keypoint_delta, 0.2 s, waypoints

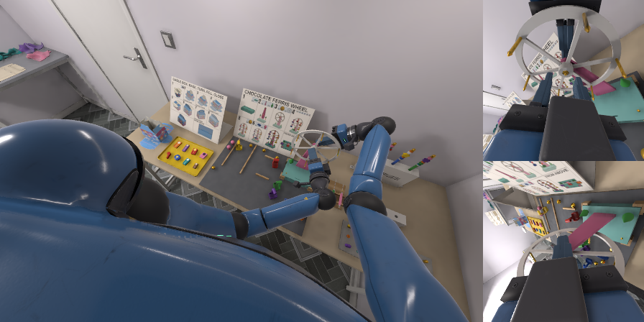R 356 576 476, -66 71 26, 63 71 -32, 0. L 314 578 408, 15 21 97, 46 85 -25, 43. Base. Camera 823, 0 84 55, 100 0 0

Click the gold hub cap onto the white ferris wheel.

R500500500 L489478496493525489487532499 B500500500
